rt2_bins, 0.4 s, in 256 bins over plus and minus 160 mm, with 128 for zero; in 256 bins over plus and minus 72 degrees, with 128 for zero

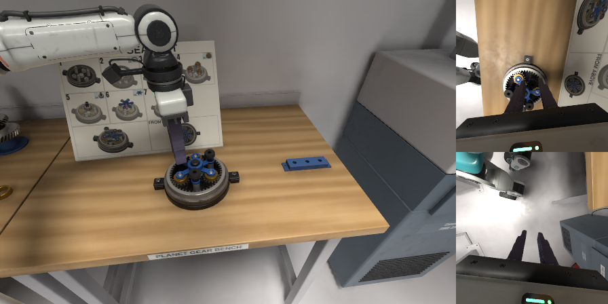R 302 -312 968, 0 0 -100, 99 10 0, 30. L 467 287 939, 0 0 -100, 72 69 1, 33. Base. Head 22 40. Camera 148 32 1272, 71 29 -65, 38 -93 0

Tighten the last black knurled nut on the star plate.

0 128 128 128 128 128 128 195 128 128 128 128 128 212 188 128 128 128 128 128
